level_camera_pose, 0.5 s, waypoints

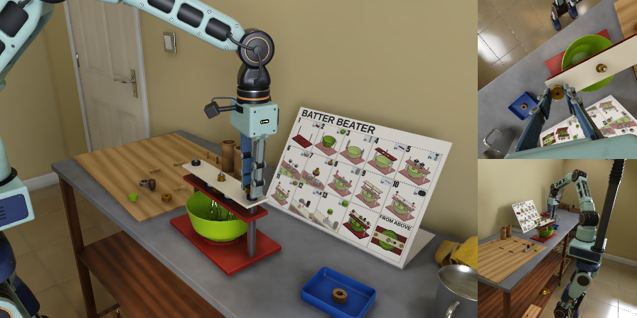R 27 363 720, 0 100 0, -43 0 91, 30. Base. Camera 559, 0 39 92, 100 0 0
R507591430500600500457500591030 B500500500

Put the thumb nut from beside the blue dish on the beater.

R507591430500600500562500578000
